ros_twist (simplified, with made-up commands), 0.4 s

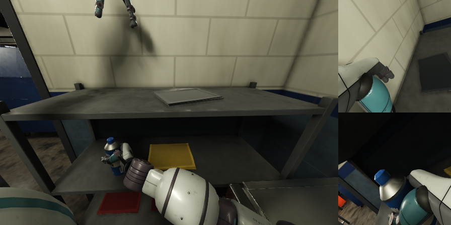R 333 567 946, -54 77 -34, 82 57 -2, 17, tips 22 41 150, 30 87 153, 7 70 153. L 506 595 1524, 0 0 -100, -100 0 0, 119, tips 21 14 152, 30 -130 154, 6 -130 154. Head 42 23. Camera 226 63 1352, 68 62 -39, 67 -74 0

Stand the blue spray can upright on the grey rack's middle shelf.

right_twist: {linear: {x: 0.050, y: 0.054, z: -0.085}, angular: {x: 0.00, y: 0.00, z: 0.00}}
right_gripper: {position: 0.003}
right_thumb: {thumb_x: 0.004, thumb_y: -0.002, thumb_z: 0.000}
right_index: {index_x: 0.000, index_y: 0.000, index_z: 0.000}
right_middle: {middle_x: 0.000, middle_y: 0.000, middle_z: 0.000}
left_twist: {linear: {x: 0.000, y: 0.000, z: 0.000}, angular: {x: 0.00, y: 0.00, z: 0.00}}
left_gripper: {position: 0.119}
left_thumb: {thumb_x: 0.000, thumb_y: 0.000, thumb_z: 0.000}
left_index: {index_x: 0.000, index_y: 0.000, index_z: 0.000}
left_middle: {middle_x: 0.000, middle_y: 0.000, middle_z: 0.000}
head: {pan: 0.00, tilt: 0.00}
